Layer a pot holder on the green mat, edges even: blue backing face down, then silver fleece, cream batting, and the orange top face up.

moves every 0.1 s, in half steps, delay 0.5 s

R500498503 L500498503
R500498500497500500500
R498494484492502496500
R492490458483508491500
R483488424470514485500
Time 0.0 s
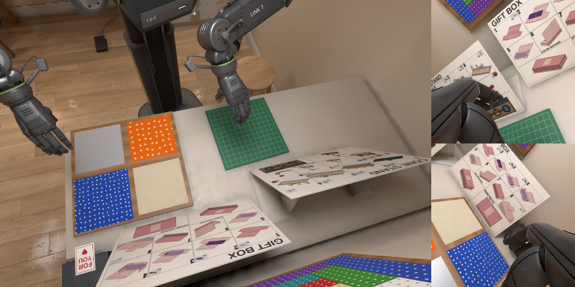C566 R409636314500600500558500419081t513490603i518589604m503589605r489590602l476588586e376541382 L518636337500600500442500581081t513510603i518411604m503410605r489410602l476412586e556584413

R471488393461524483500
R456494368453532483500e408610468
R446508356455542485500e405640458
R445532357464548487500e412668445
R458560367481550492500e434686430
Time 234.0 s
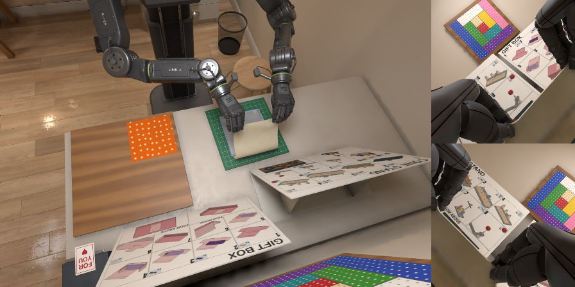C566 R530662337529583452542444429000t514533606i519541605m502538606r490538602l477539592e432646385 L560661346501583444499556583000t512467605i516459605m503457607r489461602l477460592e575650462

R492520525 L490520523
R490518523499500498500 L492516522
R492514522 L493516521
R492512519 L492514519
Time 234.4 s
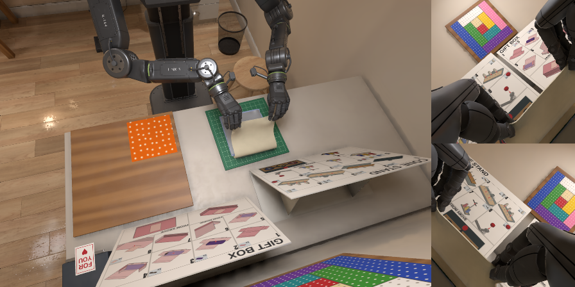C566 R529666342530582451542443430000t514533606i519541605m502538606r490538602l477539592e430650388 L559666351501582442499558582000t512467605i516459605m503457607r489461602l477460592e573653468

R494512518499500498500 L492512516499500498500
L494508512
hold
hold
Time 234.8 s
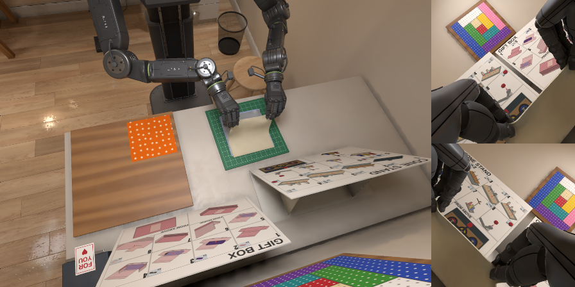C566 R528669346530581450542442430000t514533606i519541605m502538606r490538602l477539592e429653390 L558669355501581441499559581000t512467605i516459605m503457607r489461602l477460592e572655472

hold
hold
hold
R496498501 L496498501
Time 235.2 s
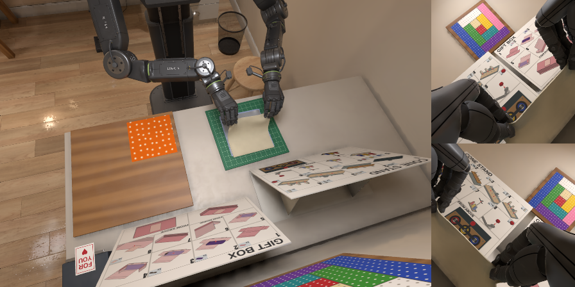C566 R527671348530581450541441430000t514533606i519541605m502538606r490538602l477539592e428655391 L557671357501581441499559581000t512467605i516459605m503457607r489461602l477460592e571656475

R493498501
L494498499
L496498501
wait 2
R496502508 L496502508
R494506512497500500500e497500500 L496506514498500501500
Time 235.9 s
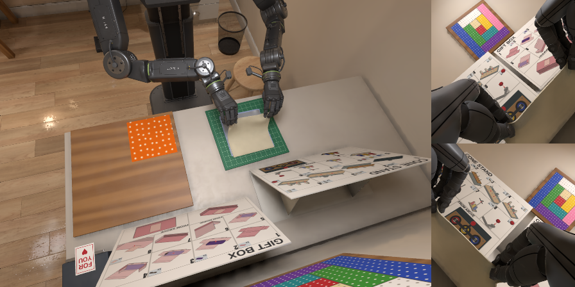C566 R527672349531581450541441431000t514533606i519541605m502538606r490538602l477539592e428655391 L557672357501581441499559581000t512467605i516459605m503457607r489461602l477460592e570656475

R492510519 L494510518
R491514520 L492514522
R490518523499500498500 L492516525497500500500
R489520522 L492518525
R490520523499500498500 L493520523
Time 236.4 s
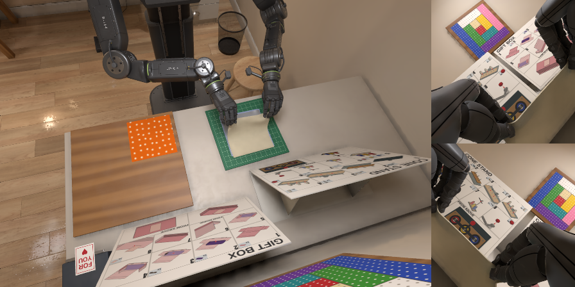C566 R527672349531581450541441431000t514533606i519541605m502538606r490538602l477539592e427655391 L557672357501581441499559581000t512467605i516459605m503457607r489461602l477460592e570656475

R490520523 L493520523
R490522523 L493522523
R490522523 L492522522
R491524520501500502500 L493522521502500499500
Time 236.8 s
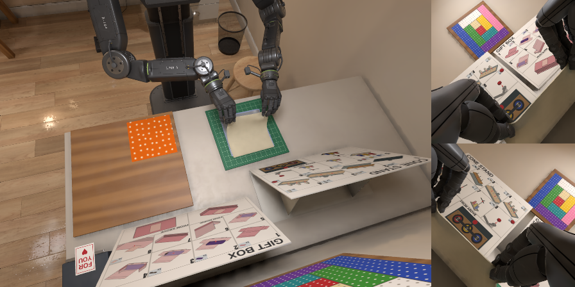C566 R526674351531580449541440431000t514533606i519541605m502538605r490538602l477539592e426656392 L556674360500580440499560580000t512467605i516459605m503457607r489461602l477460592e569657478

R492524519 L492522519
R492522516504500502500 L492520516504500499500
R494522515 L494520515
R493520513504500502500 L494520512504500499500
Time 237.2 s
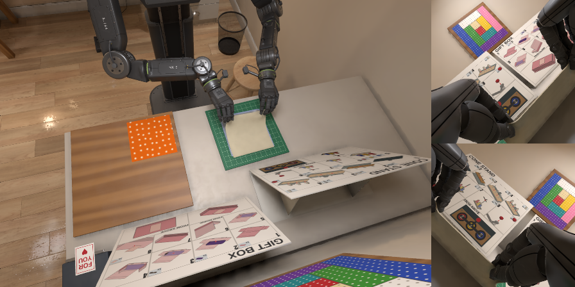C566 R525677355531580448541440432000t514533606i519541605m502538605r490538602l477539592e425658395 L555677364500580440499560580000t512467605i516459605m503457607r489461602l477460592e567659482

R494520512 L496520511504500499500
R495516509504500502500 L496518508
R496516508 L496516508503500500500
R497514505 L498514507503500500500
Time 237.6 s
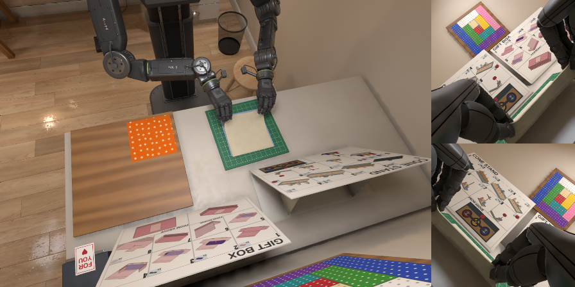C566 R524681358531580449541440431000t514533606i519541605m502538605r490538602l477539592e424660397 L554681367501580440499560580000t512467605i516459605m503457607r489461602l477460592e565660485

R497512505501500502500 L498510507503500500500
R497508505501500502500 L498506504503500500500
Re501496494
hold
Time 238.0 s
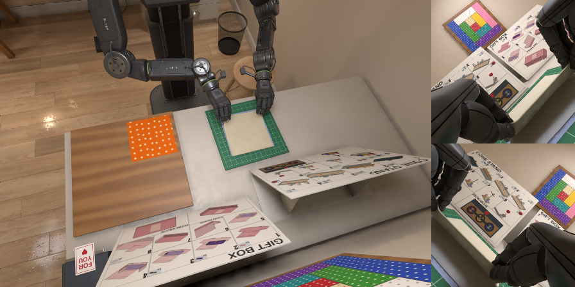C566 R524684360530582450542442430000t514533606i519541605m502538605r490538602l477539592e424661398 L554684368501582442499558582000t512467605i516459605m503457607r489461602l477460592e564660486

hold
R497498500
hold
L497498502
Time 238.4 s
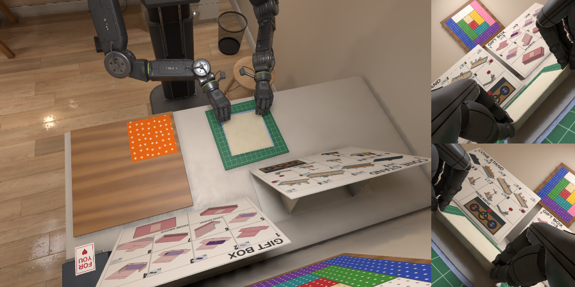C566 R523687360529582451542443429000t514533606i519541605m502538605r490538602l477539592e424662399 L554686369501582443499557582000t512467605i516459605m503457607r489461602l477460592e564660487

R497498502 L498498504
hold
R497498505 L498498507
R497498505
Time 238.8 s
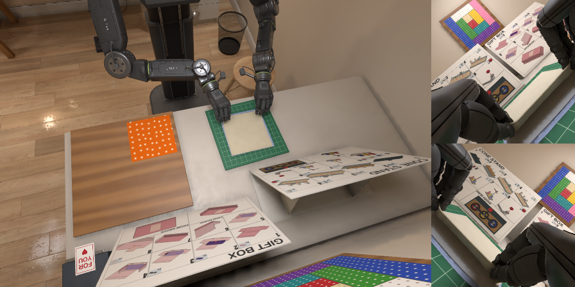C566 R523687360529583452543444429000t514533606i519541605m502538605r490538602l477539592e424661398 L554686369500583444499556583000t512467605i516459605m503457607r489461602l477460592e564660486

R497498505 L498498507
R497498505 L498498507
R498498504
hold
hold
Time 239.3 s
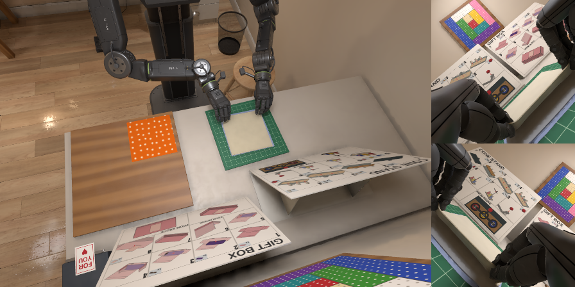C566 R523687361529583452543444429000t514533606i519541605m502538605r490538602l477539592e424661398 L554686370500583444499556583000t512467605i516459605m503457607r489461602l477460592e564660487

hold
R496496501t500515494i498493497m501498498r500502500l500502500 Lt502485495i501508497m500506497r500499501l500499500
R496494501t499505497i499502500m500506500r499508500l499508501 L498494501t502495497i501499499m500498498r500492501l499495500
R496492501t499494499i500513501m501514500r499515500l499514501 L498492501t501507499i501489501m500490499r500489501l499487500
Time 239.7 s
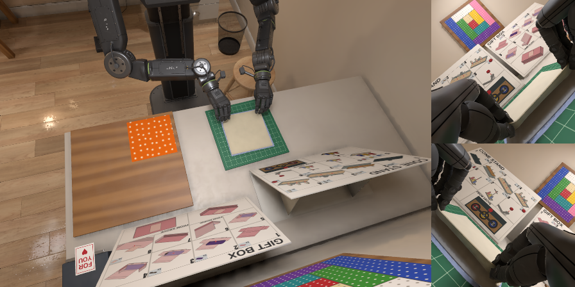C566 R523687361529583452543444429000t514533606i519541605m502538605r490538602l477539592e424661398 L553686370500583444499556583000t512467605i516459605m503457607r489461602l477460592e564660488

R497490502t499490499i500515501m500515500r499516500l501513500 L497490502t500511500i500489500m501487500r499483501l500482500
R497490505t500488500i499517500m501515500r501510500l501509499 L495490504t500512500i500485499m500489500r501489500l501488500
R496490508t500493500i499507499m501508500r501506500l501505499 L495492507t500507500i500491499m500495500l501494499
R495494509i499501499m501503500r501502500l500504500 L496494508t500502500i500496500r501498499
R495496509l500503500 L496496511l500499500
R496498511m500499500 L496496514t500499500i500501500
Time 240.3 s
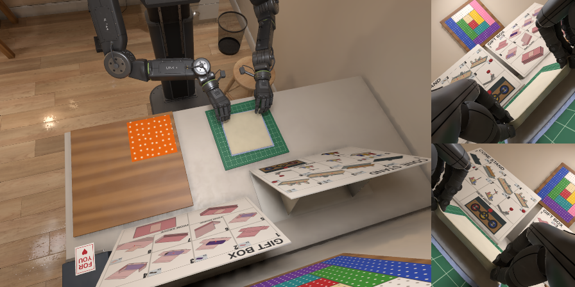C566 R523686361529583452543444429000t513533604i518545606m503543605r489545602l476547593e424661398 L554686370501583444499556583000t512468604i518456606m503454605r489455603l476455592e564660488

R496496514 L494496515
R495496517 L494496518
R494496518 L494496518
R492494516 L492496519
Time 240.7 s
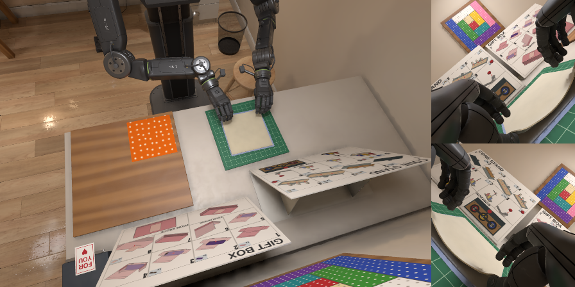C566 R523685362529583452543444429022t513523604i518557605m504557605r490556602l477556592e424661398 L553685371501583444499556583022t513478605i518443605m503444605r490444603l477443591e565659488

R491492517 L492494519
R492490519 L492490519
R493488521 L492488519
R493482521 L492482519
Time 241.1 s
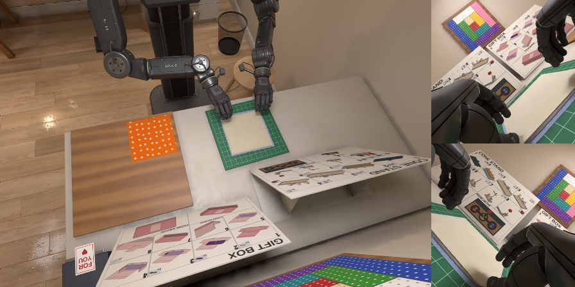C566 R523685364529583452543444429022t513522604i517556605m504556605r490556602l477558592e423662399 L553684373501583444499556583021t513477605i518444605m503444605r490443602l477442592e564659490

R494478518 L494480518
R492472516 L494472515
R493466513 L493466513
R494460512 L493460511
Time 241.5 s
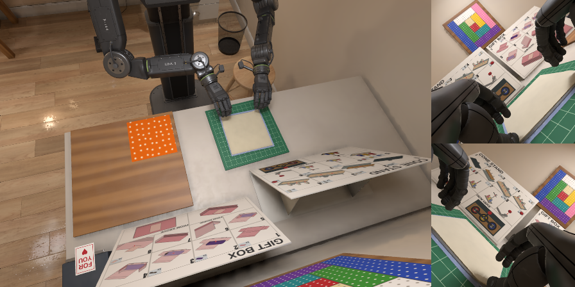C566 R522684366529583452542444429021t513522604i517556605m504556605r490556602l477558592e422663400 L552684376501583444499556583021t513477605i518444605m503444605r490443602l477442592e564659493

R494456512e503506510 L495456509
R495458509e505510516 L495456509
R496462508 L495462509
Re504508512 L495474507
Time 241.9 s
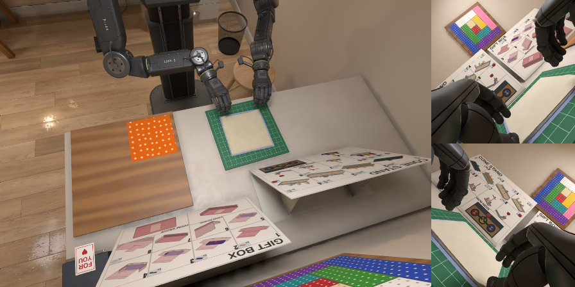C566 R521681369529583452543444429021t513522604i517556605m504556605r490556602l477558592e422663400 L551681378501583444499556583021t513477605i518444605m503444605r490443602l477442592e564657496

R497484502
hold
L498496501
hold
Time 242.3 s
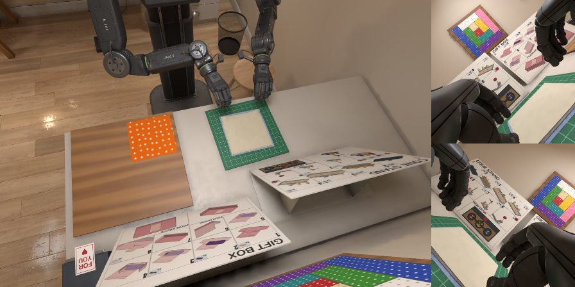C566 R520675371529583452543444429021t513522604i517556605m504556605r490556602l477558592e422664401 L551675380501583444499556583021t513477605i518444605m503444605r490443602l477442592e566655497

hold
R478498502t500497500i500503500m500503500r500504500l500503500 L477498500t500503500i500497500m500497500r500497500l500497500
R459498500499500498500t500491500i500509500m500509500r500509500l500509500 L459498500497500500500t500508500i500492500m500492500r500492500l500492500
R439500500498500497500t500486500i500514500m500514500r500512500l500513500e440512515 L439498497t500513500i500487500m500487500r500488500l501489500e461538490
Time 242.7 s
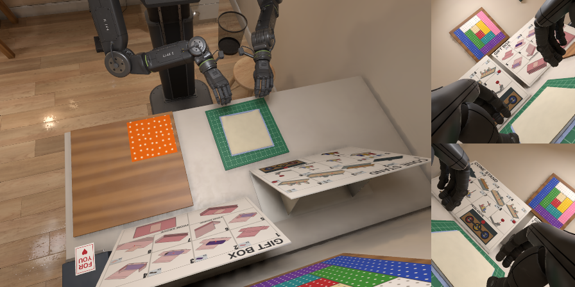C566 R520672371529583452543444429021t513522604i517556605m504556605r490556602l477558592e423664402 L550672381501583444499556583021t513477605i518444605m503444605r490443602l477442592e567654497

R428502499495500497500t500483500i500516500m500517500r500514500l500516499e431518529 L428496496494500499500t500517500i500484500m500484500r500486500l501487500
R421504497t500483500i500516500m500516500r500516500l500515497e425526547 L421498497494500499500t500518500i500483500m500483500r500484500l500486498
R415504496495500497500r500512500 L413500497494500499500r500487500
R409504496495500497500t500494500 L408502497494500499500l500494498
R404504495493500498500 L402502496494500499500
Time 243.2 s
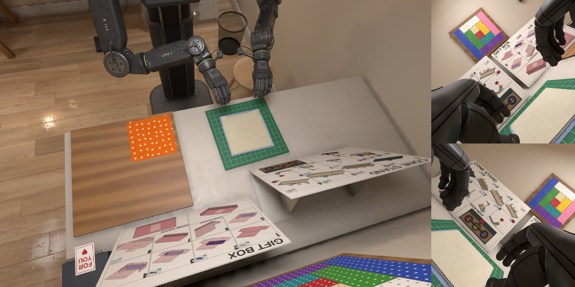C566 R518672371529583452543444429028t513519604i517560605m504559605r490560602l477562592e421665403 L548672380500583444499556583027t512480605i518441605m503441605r490440602l477438592e566656496

R401504495493500498500 L399500496493500501500l500498499
R401506495493500498500 L399502496493500501500
R401506495495502497500 L399502496493500501500
R401506495495502497500 L398504494493500501500
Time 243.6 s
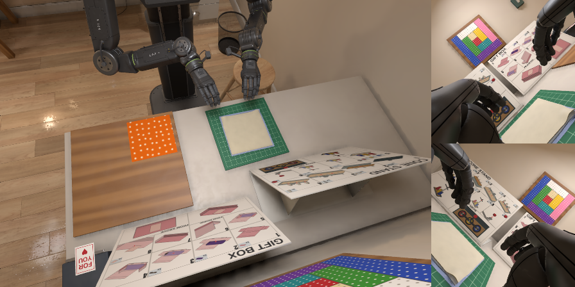C566 R508672371530581450542442430064t513501605i517578606m504577605r490577603l476579590e409668408 L539672380501581442499558581063t512498605i518423606m503423606r490424603l477423591e557663495

R400506493493502495500 L398504491493502501500e406522491
R401506492492500496500 L402506489492502499500e419516488
R404508489492500496500 L403508488492502499500e439512485
R406512488492500496500 L404510489492500499500e454510481
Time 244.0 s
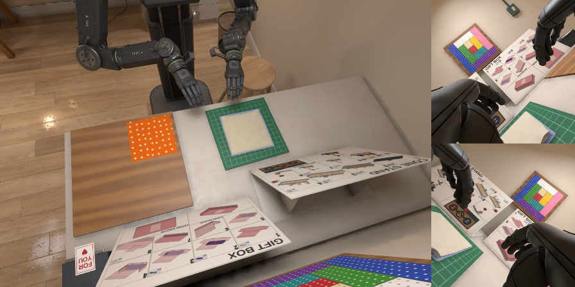C566 R492673370532579448541439433070t513498605i517580605m504580605r490581602l477581589e393666411 L522672379501579439498561579070t512503605i518419605m503419606r490419602l477420590e543671493

R408514487492500496500 L406510488490500500500e463508476
R408516487492500496500 L408512487490500500500e468508472
R408516487492500496500 L406514488491502502500e471506467
R408518484492500496500 L405518486491502502500e473506463
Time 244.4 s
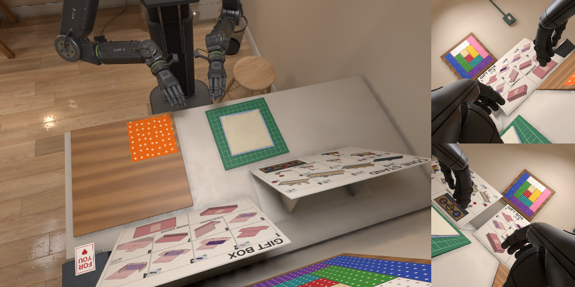C566 R476674368533576445539435434070t513498605i517580605m504580605r490581602l477581589e377660416 L506673377501577436499564577070t512503605i518419605m503419606r490419602l477420590e527675492

R409520483 L406522485493502501500e479506458
R413524480495500497500 L411526484492502499500e486506450
R417530482495502497500 L418528484492502499500e486504450
R423532484493500498500 L425530486493500501500
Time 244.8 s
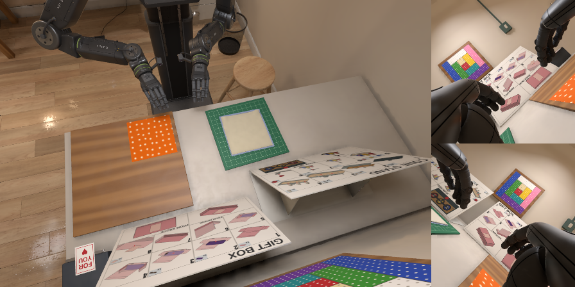C566 R461676366535573442538432437070t513498605i517580605m504580605r490581602l477581589e363651420 L491675375502573432499568573070t512503605i518419605m503419606r490419602l477420590e520676489

R434532488493500498500 L436530487493500501500e469500468
R444530491495500497500 L446532490
R458530492 L458530490496502501500
R471528492 L471530492
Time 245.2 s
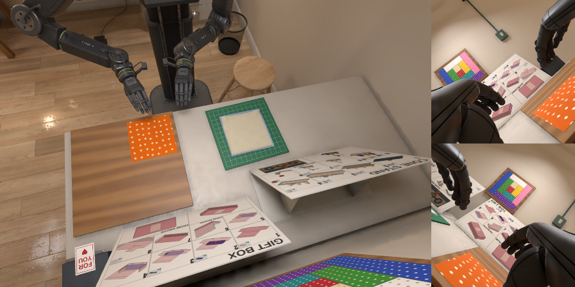C566 R447679363537570439536429440070t513498605i517580605m504580605r490581602l477581589e354640423 L476678372501570429499571570070t512503605i518419605m503419606r490419602l477420590e516677482

R481528492497502500500 L481528492
R488526494 L488528494498500501500
R493526495 L491528495
R493526495 L493526495
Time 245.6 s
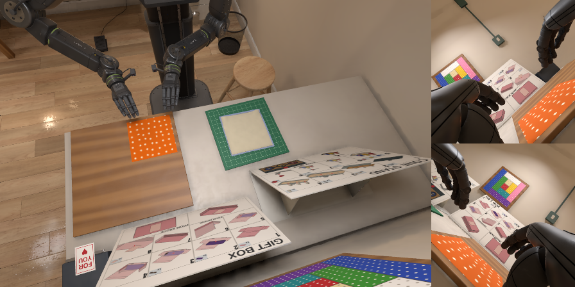C566 R436684360538568437535426442070t513498605i517580605m504580605r490581602l477581589e350634424 L465683370502568426499574568070t512503605i518419605m503419606r490419602l477420590e511677477

R496524495 L496526495
R498524494 L499524496
R501522494e508512494 L501524494
R502520496 L502522496
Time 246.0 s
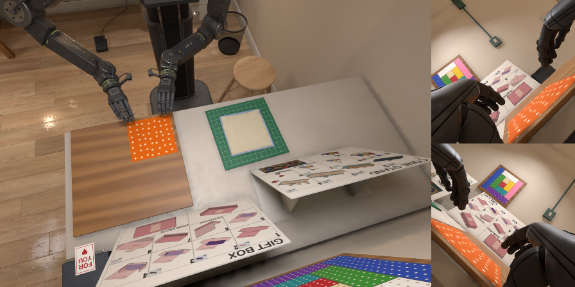C566 R432688359539566436534425443070t513498605i517580605m504580605r490581602l477581589e350635425 L461688368501567425499575567070t512503605i518419605m503419606r490419602l477420590e509677474

R503518495 L503520495
R505518496 L503516495
L503512498
hold
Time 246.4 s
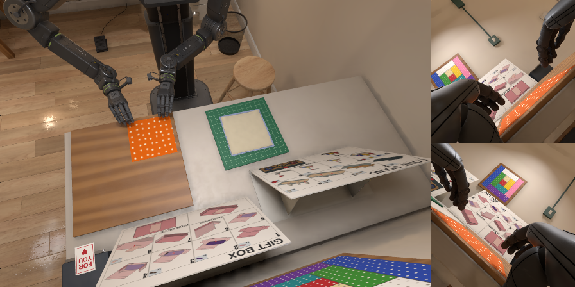C566 R431692358538566436534425443070t513498605i517580605m504580605r490581602l477581589e351638425 L460692367501566425499575566070t512503605i518419605m503419606r490419602l477420590e509677473

hold
hold
L501498502
hold
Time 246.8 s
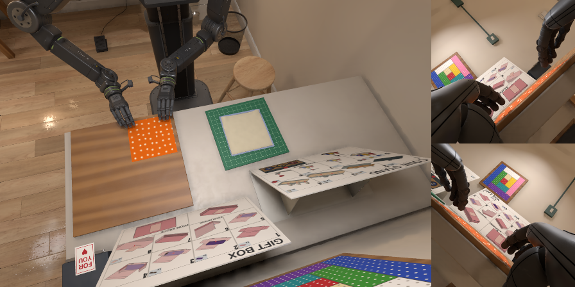C566 R431696357538566436534425443070t513498605i517580605m504580605r490581602l477581589e353640425 L460696366501566425499575566070t512503605i518419605m503419606r490419602l477420590e509677471

hold
hold
R504498502 L502498503
R505498503 L504498502
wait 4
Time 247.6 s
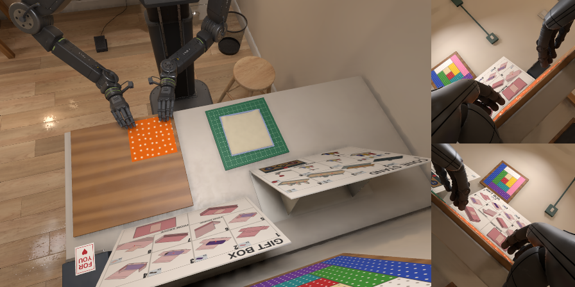C566 R431697356538566436534425443070t513498605i517580605m504580605r490581602l477581589e353640425 L461696365501566425499575566070t512503605i518419605m503419606r490419602l477420590e509677470

R501502502 L502502503
R501504502 L502506503
R501508502 L502510503
R501510502 L501510502
R501510502 L501510502
R500510503 L501508502
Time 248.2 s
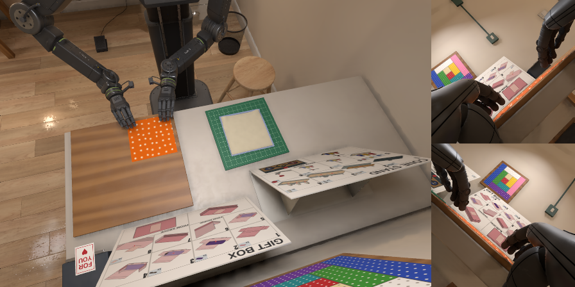C566 R432697356538566436534425443070t513498605i517580605m504580605r490581602l477581589e353641425 L461696365501566425499575566070t512503605i518419605m503419606r490419602l477420590e510677471

hold
L501504504
R501502504 L501502504
R501500507 L501502507
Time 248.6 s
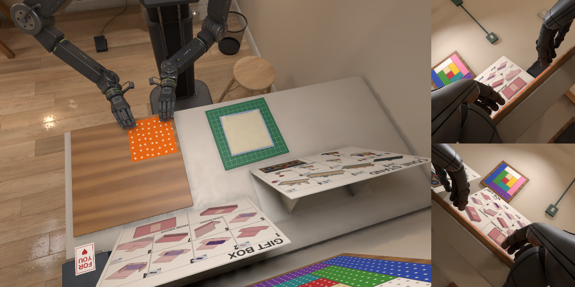C566 R432698356538566436534425443070t513498605i517580605m504580605r490581602l477581589e354641425 L461698365501567425499575566070t512503605i518419605m503419606r490419602l477420590e510677470

R499500511 L499500511
R498500514i501497501 L498500514i500502501m501502500
R498500517 L497500515i500503501m501503500
R498500517m499497501 L495500517
